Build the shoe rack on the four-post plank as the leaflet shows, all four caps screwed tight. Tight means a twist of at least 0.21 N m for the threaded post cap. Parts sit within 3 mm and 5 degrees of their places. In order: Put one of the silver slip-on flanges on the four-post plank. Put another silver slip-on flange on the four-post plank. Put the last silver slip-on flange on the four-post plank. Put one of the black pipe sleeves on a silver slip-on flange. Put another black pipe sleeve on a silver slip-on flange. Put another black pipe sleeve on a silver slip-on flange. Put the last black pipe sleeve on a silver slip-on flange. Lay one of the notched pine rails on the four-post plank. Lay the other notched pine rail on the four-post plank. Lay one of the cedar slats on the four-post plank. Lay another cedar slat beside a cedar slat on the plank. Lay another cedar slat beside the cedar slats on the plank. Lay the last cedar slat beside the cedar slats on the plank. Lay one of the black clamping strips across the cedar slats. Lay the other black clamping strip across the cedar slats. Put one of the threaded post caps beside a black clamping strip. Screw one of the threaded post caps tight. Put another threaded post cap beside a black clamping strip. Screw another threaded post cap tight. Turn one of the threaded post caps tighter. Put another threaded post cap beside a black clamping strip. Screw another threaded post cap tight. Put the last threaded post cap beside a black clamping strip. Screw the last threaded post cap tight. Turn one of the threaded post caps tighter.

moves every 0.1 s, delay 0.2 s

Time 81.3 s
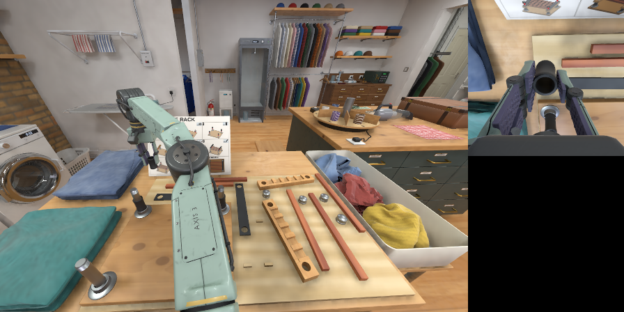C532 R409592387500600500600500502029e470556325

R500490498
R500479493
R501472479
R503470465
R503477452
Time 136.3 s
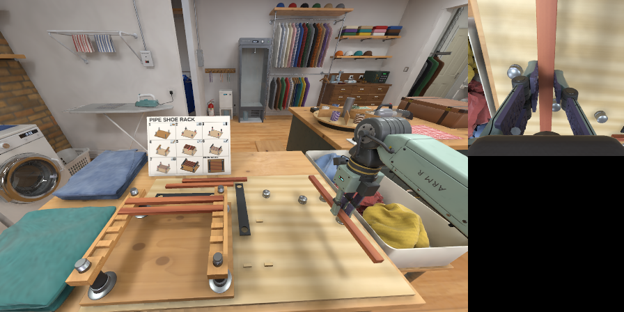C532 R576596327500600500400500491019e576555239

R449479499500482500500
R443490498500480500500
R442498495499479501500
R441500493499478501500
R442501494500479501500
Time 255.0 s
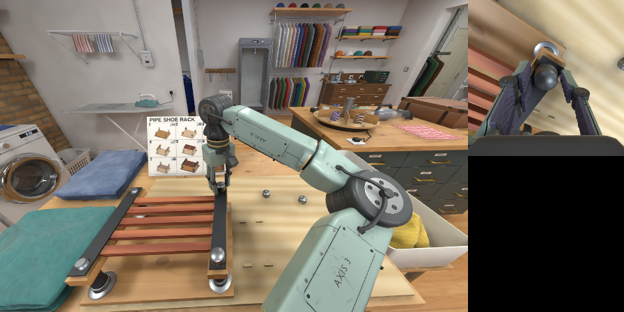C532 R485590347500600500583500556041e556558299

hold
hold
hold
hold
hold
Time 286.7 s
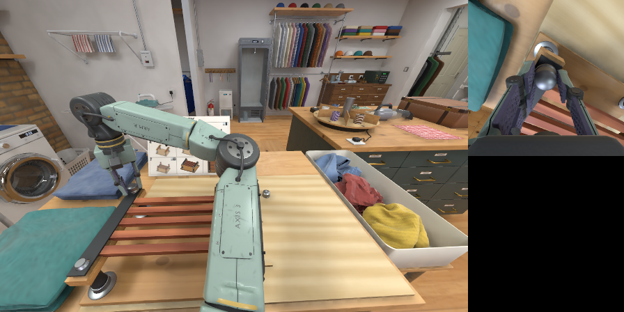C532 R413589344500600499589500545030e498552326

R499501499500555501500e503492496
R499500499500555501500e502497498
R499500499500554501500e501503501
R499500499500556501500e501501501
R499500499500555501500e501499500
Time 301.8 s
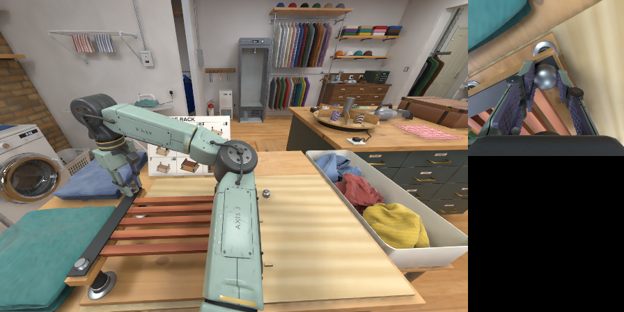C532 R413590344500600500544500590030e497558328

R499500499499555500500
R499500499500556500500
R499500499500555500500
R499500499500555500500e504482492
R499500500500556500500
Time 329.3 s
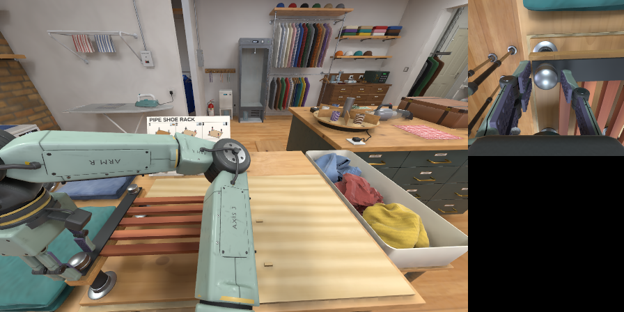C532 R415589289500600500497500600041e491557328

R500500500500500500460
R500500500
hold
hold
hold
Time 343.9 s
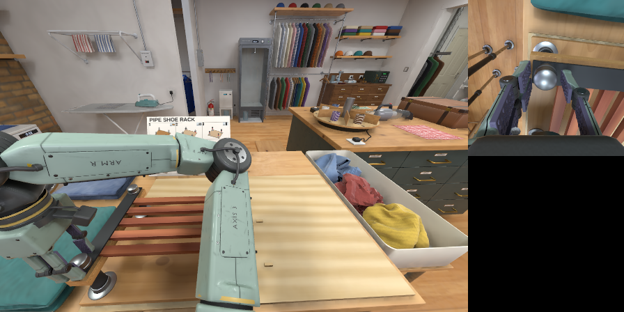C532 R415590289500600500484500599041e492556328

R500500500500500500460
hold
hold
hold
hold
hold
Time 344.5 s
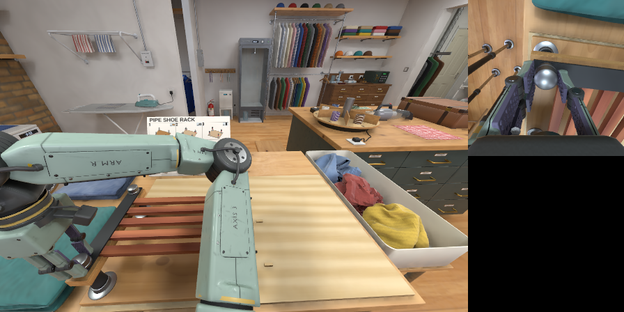C532 R415590289500600500483500599030e492556328

R500500500500504500500
R500500500500524500500
R500500500500545500500
R500500500500555500500
R500500500500556500500e508482491
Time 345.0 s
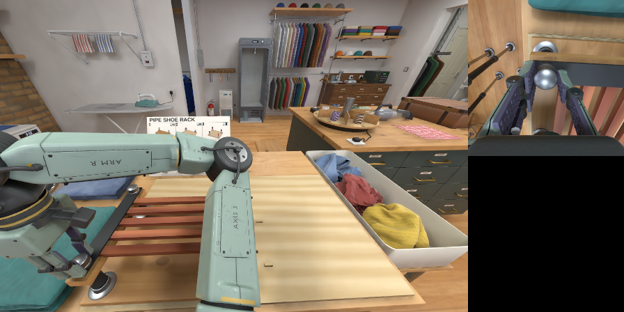C532 R415590289500600500499500600029e493554327

R500500500500555500500e502495497
R500500500500556500500e500497498
R500500500500557500500e500496498
R500500500500557500500e499500500
R500500500500556500500e497504502
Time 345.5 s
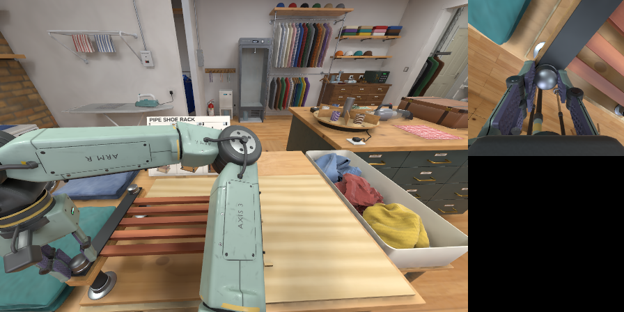C532 R415590289500600500586500551029e497546323

R500500500500557500500e498501500
R500500500500557500500e500497498
R500500499500556500500e499500500
R500500499500551500500e498501501
R500500499500545500500e499500500
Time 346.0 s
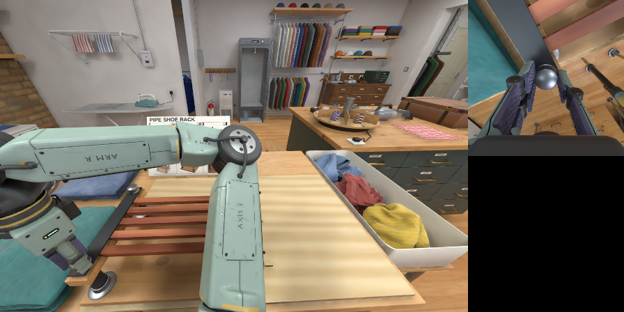C532 R415590289500600500586500449029e497546323

R500500499499543500500e500499499
R500500499499542500500e501498499
R500500499499542500500e499502501
R500500499499543500500e500499499
R500500499499542500500e500500500
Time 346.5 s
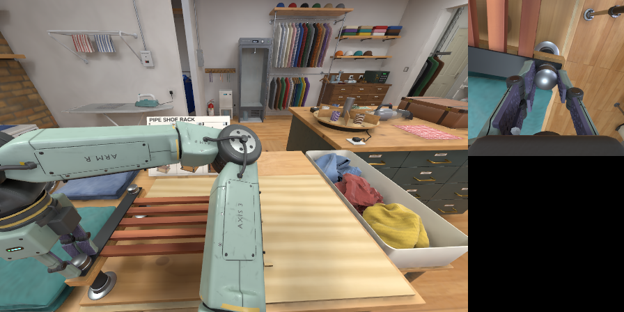C532 R415590288500600500516500401029e497546323

R500500499499543500500e500501500
R500500499499544500500e499503501
R500500499499544500500e498505502
R500500499499543500500e500501501
R500500499499543500500e501499500
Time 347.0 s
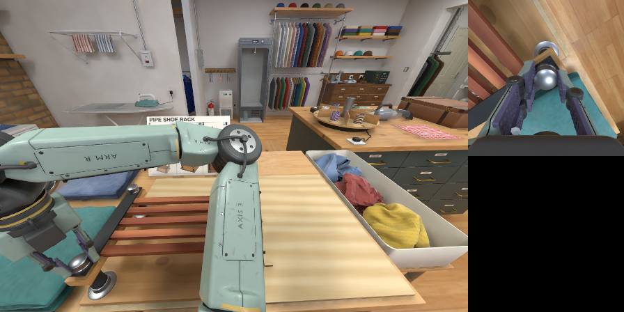C532 R415590289500600500440500420029e497546323

R499500499500544500500e501498499
R499500500500544500500e499503501
R499500500499544501500e502498499
R500500501500545500500e501498500
R500500500500544500500e503494497
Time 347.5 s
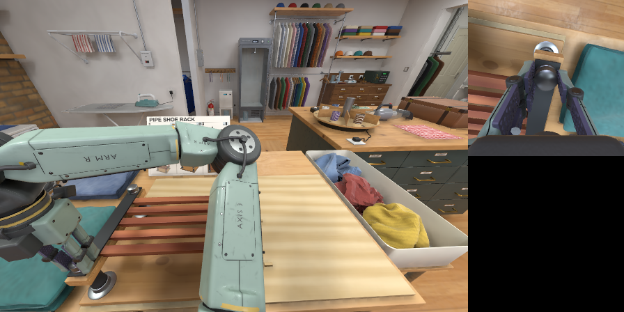C532 R415590288500600500401500487030e496547324

R500500500500543500500e505488493
R499500499500544500500e502492496
R498500499500541501500
R499500500500526501500e504492495
hold
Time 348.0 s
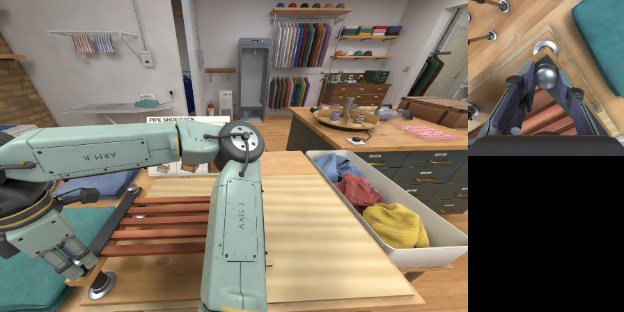C532 R415591289500600501423500563031e498544322

hold
R499499500499501500500
hold
R499499500499501500518
hold
hold
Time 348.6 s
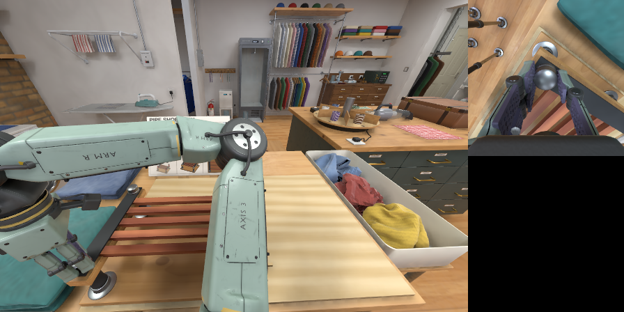C532 R415591289499600500438499579030e499542321

R500500500
hold
hold
R500499500
R500490501500498500500
R500480504500492500500
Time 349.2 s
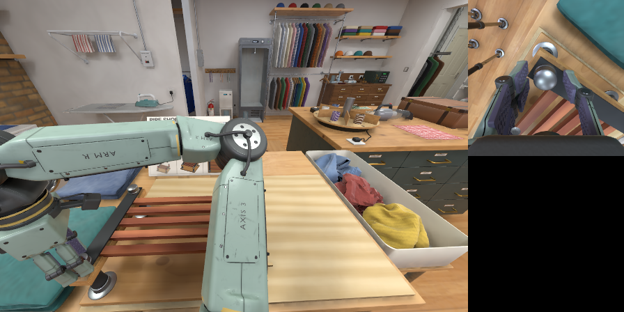C532 R415590289499600500439500579048e499542321

R500479511501477500500
R500484518501462500500e492520511
R499490522500454499500e491528515
R499495524500452499500e492525512
R499499524501451500500e498513506
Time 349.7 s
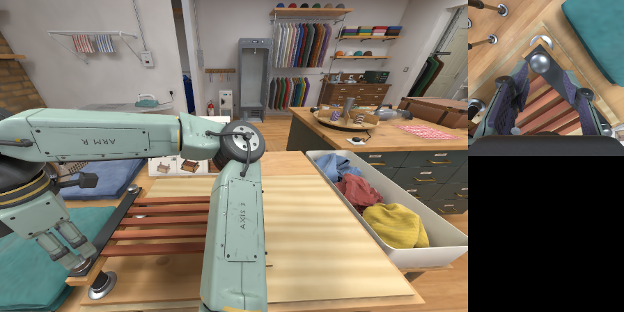C532 R415582293499600500417499556048e497545323

R499500523501452500500e505501500
R499500524501451500500e506496498
R499501523500452500500e503501500
R500500523500452500500e503500500
R500500524501451500500e502503501
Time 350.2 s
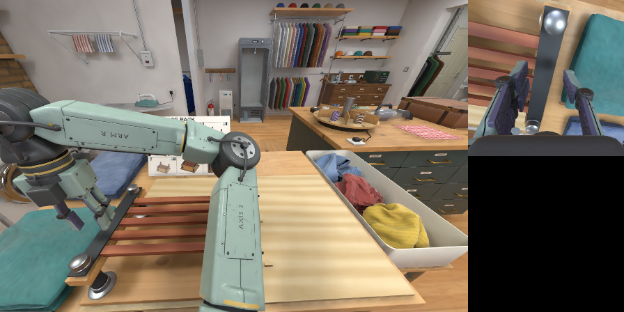C532 R414581306500600500405500467048e497551325

R499500523501452500500e502501500
R498501523500452500500e502498499
R499500523500452500500e501500500
R499500523501451501500e502498499
R499500523501451501500e500501500
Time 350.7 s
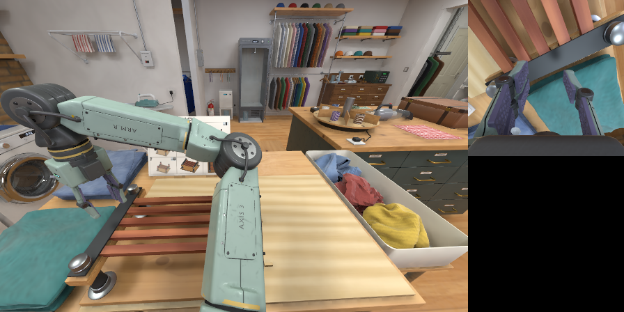C532 R414581319500600499467499405048e498552326

R500500523501451500500e500498499
R499501523500451500500e498501501
R499501522500452500500e498498500
R499504522501452500500e498502501
R500506522501454500500e499503501
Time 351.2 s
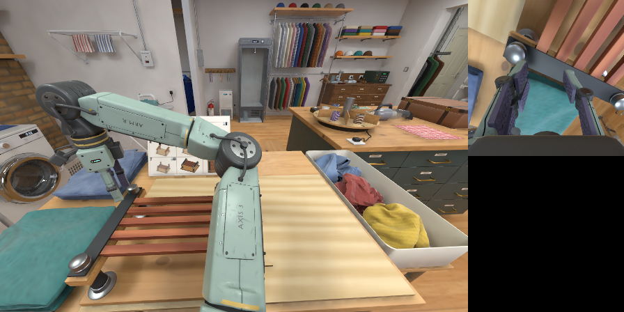C532 R413581332500600500556500417048e498552326

R500511519500460500500e501503501
R499516515500469500500e501506502
R499519509501482500500e502511504
R500517503e504510503
R501509500500499501500
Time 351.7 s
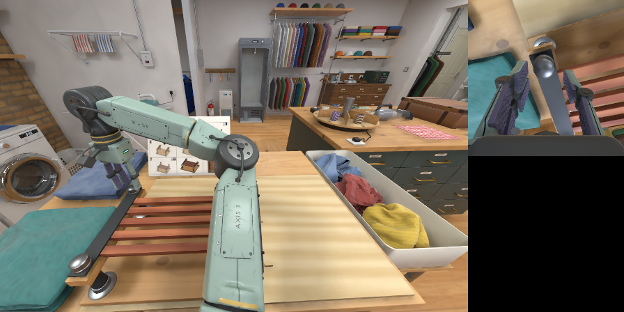C532 R413586343500600499598500481048e497554327

R501503500
R500500500500500500500
hold
R500500499500500500460
R500500500500500500460
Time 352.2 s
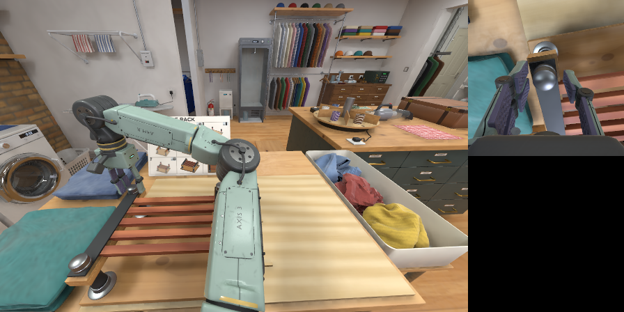C532 R413591344500600500599500487048e498557327

R500500500500500500460
R500500500500500500460
R500500500500500500465
hold
hold
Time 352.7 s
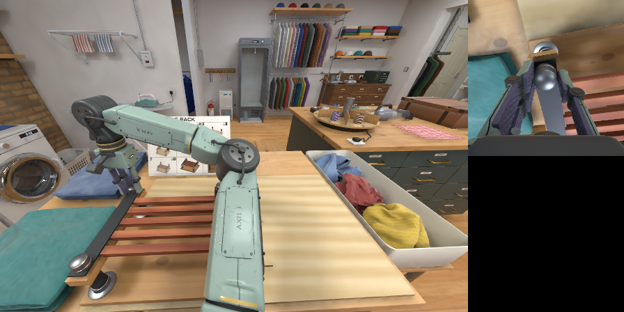C532 R413591343500600500599500487030e498557327

hold
R501500500500504500500
R501500500500522500500
R500500500500542500500
R500500500500552500500
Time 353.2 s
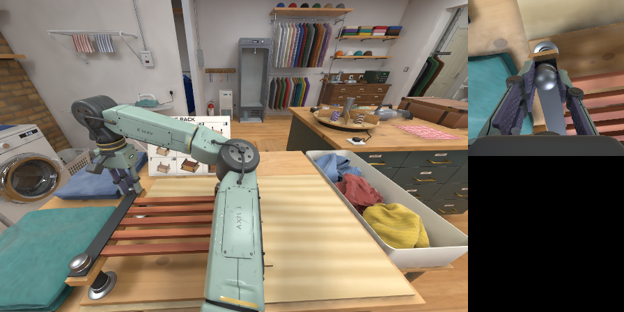C532 R413591343500600500599500485030e498556327

R500499500500553500500
R500499500500553500500
R500499500500553500500
R500499500500554500500
R501499500500554500500e500493497
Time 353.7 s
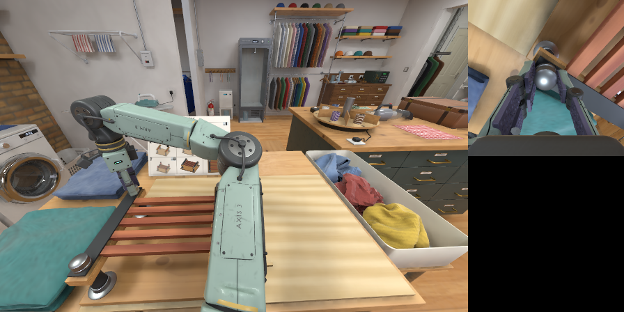C532 R413591343500600500550500414029e499550325

R501499500500553500500e500497499
R501499499500553500500e500500500
R501499499500549500500e500501501
R501499499500544499500
R501499498500542499500e499501500
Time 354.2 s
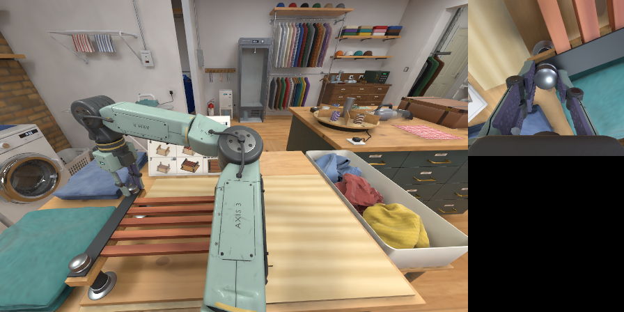C532 R412591344499600500456500410029e499547323

R501499498500542500500e500503501
R500499498499543500500
R500499500499543500500e499498499
R500499500500541499500e498502501
R500499499500541500500
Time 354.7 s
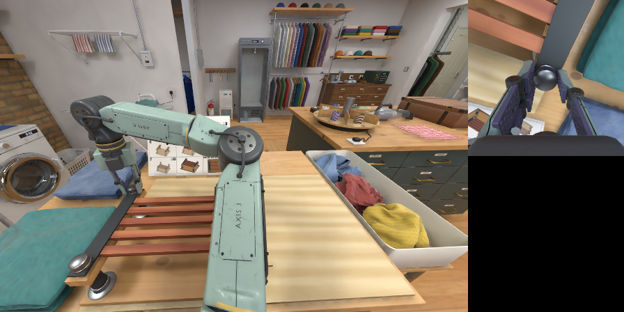C532 R412591344499600500405499469030e499547323

R500499498500541500500e499502501
R499499498500541500500e499505502
R499499500500542500500
R500499500500542500500e500498499
R500499500500541500500e500503502
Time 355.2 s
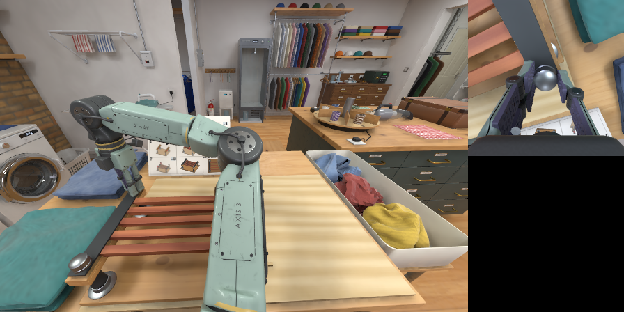C532 R413590344500600500410500543030e499547324

R499499499499540501500
R499500499499542500500
R499500500500540500500
R500500500500525500500
R500500500500510500500
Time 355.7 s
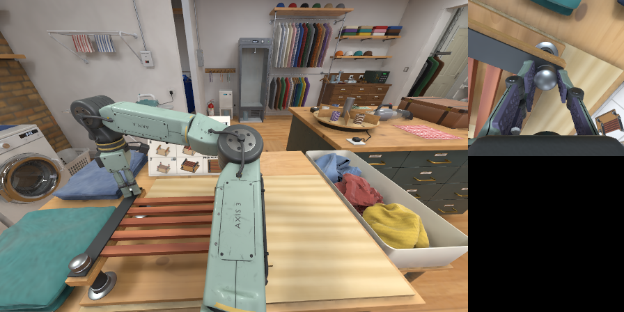C532 R413591344500600500463500593031e499545323

hold
hold
R499500500499500500540
hold
hold
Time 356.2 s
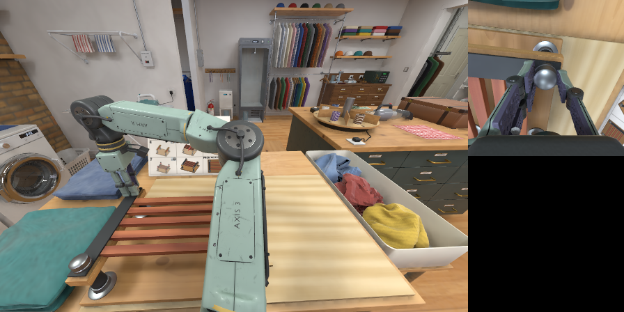C532 R413591344500600501485500599030e499543321

hold
hold
hold
hold
hold
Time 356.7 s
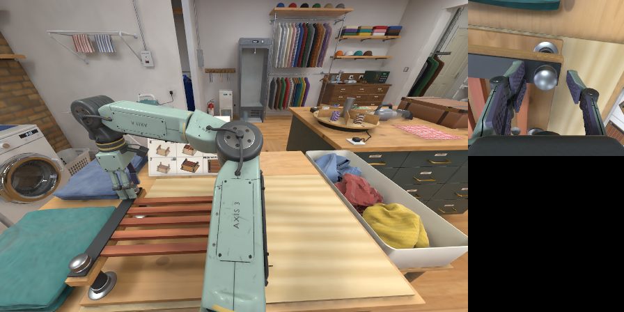C532 R413591344500600500485500599062e499543322

R500499500
R500493500
R499486499
R500480499
R501478500
